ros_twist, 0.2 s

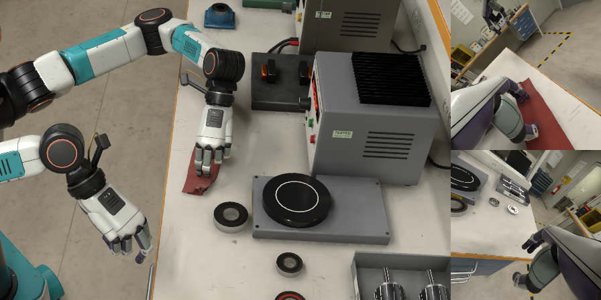R 670 49 121, 1 1 -100, 96 26 1, 50, tips 15 15 122, 24 80 123, 6 80 123, -9 31 78, -18 32 70. L 519 383 17, 0 2 -100, -60 80 2, 50, tips 15 -15 122, 24 -80 123, 6 -80 123, -9 -32 79, -18 -32 70. Camera 1336 -419 1075, -51 54 -67, 69 72 5

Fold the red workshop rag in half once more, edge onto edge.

right_twist: {linear: {x: 0.000, y: 0.000, z: 0.000}, angular: {x: 0.00, y: 0.00, z: 0.00}}
right_gripper: {position: 0.050}
right_thumb: {thumb_x: 0.000, thumb_y: 0.000, thumb_z: 0.000}
right_index: {index_x: 0.000, index_y: 0.000, index_z: 0.000}
right_middle: {middle_x: 0.000, middle_y: 0.000, middle_z: 0.000}
right_ring: {ring_x: 0.000, ring_y: 0.000, ring_z: 0.000}
right_little: {little_x: 0.000, little_y: 0.000, little_z: 0.000}
left_twist: {linear: {x: 0.000, y: 0.000, z: -0.036}, angular: {x: 0.00, y: 0.00, z: 0.00}}
left_gripper: {position: 0.050}
left_thumb: {thumb_x: 0.000, thumb_y: 0.000, thumb_z: 0.000}
left_index: {index_x: 0.000, index_y: 0.000, index_z: 0.000}
left_middle: {middle_x: 0.000, middle_y: 0.000, middle_z: 0.000}
left_ring: {ring_x: 0.000, ring_y: 0.000, ring_z: 0.000}
left_little: {little_x: 0.000, little_y: 0.000, little_z: 0.000}
